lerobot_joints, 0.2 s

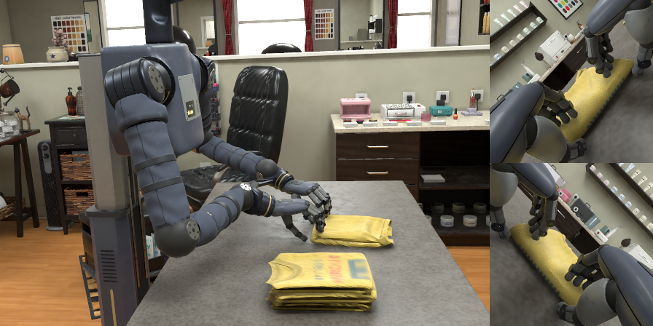R joints 17 18 -77 106 -42 -62 69, 419 65 26, 50 10 -86, 79 36 50, 32, tips 15 24 124, 21 71 126, 4 71 126, -13 71 121, -28 73 109. L joints -19 42 -22 116 7 -14 17, 428 186 26, 48 -18 -86, -72 48 -50, 31, tips 15 -24 124, 21 -71 125, 4 -70 125, -12 -71 122, -28 -74 110. Torso joints 755. Base. Camera 535 -1296 543, -20 95 -23, 98 20 -4
{"right_j1.pos": 17.4, "right_j2.pos": 17.9, "right_j3.pos": -77.0, "right_j4.pos": 105.6, "right_j5.pos": -42.1, "right_j6.pos": -62.4, "right_j7.pos": 68.5, "right_grip.pos": 33, "right_thumb_x.pos": 14.5, "right_thumb_y.pos": 24.0, "right_thumb_z.pos": 124.4, "right_index_x.pos": 21.2, "right_index_y.pos": 70.5, "right_index_z.pos": 125.9, "right_middle_x.pos": 3.9, "right_middle_y.pos": 70.7, "right_middle_z.pos": 125.8, "right_ring_x.pos": -12.6, "right_ring_y.pos": 71.0, "right_ring_z.pos": 121.5, "right_little_x.pos": -27.7, "right_little_y.pos": 73.2, "right_little_z.pos": 109.2, "left_j1.pos": -18.6, "left_j2.pos": 42.1, "left_j3.pos": -21.5, "left_j4.pos": 116.0, "left_j5.pos": 7.4, "left_j6.pos": -14.0, "left_j7.pos": 16.7, "left_grip.pos": 33, "left_thumb_x.pos": 15.3, "left_thumb_y.pos": -24.3, "left_thumb_z.pos": 124.3, "left_index_x.pos": 20.6, "left_index_y.pos": -70.7, "left_index_z.pos": 125.1, "left_middle_x.pos": 4.3, "left_middle_y.pos": -70.3, "left_middle_z.pos": 125.1, "left_ring_x.pos": -12.1, "left_ring_y.pos": -70.7, "left_ring_z.pos": 121.7, "left_little_x.pos": -27.9, "left_little_y.pos": -73.5, "left_little_z.pos": 109.5, "t1.pos": 754.9, "forward.pos": 0.0, "left.pos": 0.0, "turn_left.pos": 0.0}

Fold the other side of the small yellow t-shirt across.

{"right_j1.pos": 17.3, "right_j2.pos": 17.9, "right_j3.pos": -76.9, "right_j4.pos": 104.7, "right_j5.pos": -42.9, "right_j6.pos": -61.5, "right_j7.pos": 69.6, "right_grip.pos": 33, "right_thumb_x.pos": 14.7, "right_thumb_y.pos": 23.4, "right_thumb_z.pos": 124.5, "right_index_x.pos": 21.1, "right_index_y.pos": 70.5, "right_index_z.pos": 125.9, "right_middle_x.pos": 3.9, "right_middle_y.pos": 70.6, "right_middle_z.pos": 125.9, "right_ring_x.pos": -12.6, "right_ring_y.pos": 70.9, "right_ring_z.pos": 121.5, "right_little_x.pos": -27.6, "right_little_y.pos": 73.5, "right_little_z.pos": 109.2, "left_j1.pos": -18.2, "left_j2.pos": 41.8, "left_j3.pos": -21.8, "left_j4.pos": 115.2, "left_j5.pos": 7.3, "left_j6.pos": -13.7, "left_j7.pos": 16.6, "left_grip.pos": 33, "left_thumb_x.pos": 15.4, "left_thumb_y.pos": -23.6, "left_thumb_z.pos": 124.4, "left_index_x.pos": 20.6, "left_index_y.pos": -70.8, "left_index_z.pos": 125.1, "left_middle_x.pos": 4.3, "left_middle_y.pos": -70.4, "left_middle_z.pos": 125.1, "left_ring_x.pos": -12.1, "left_ring_y.pos": -70.7, "left_ring_z.pos": 121.7, "left_little_x.pos": -27.9, "left_little_y.pos": -74.2, "left_little_z.pos": 109.5, "t1.pos": 754.7, "forward.pos": 0.1, "left.pos": 0.0, "turn_left.pos": 0.0}
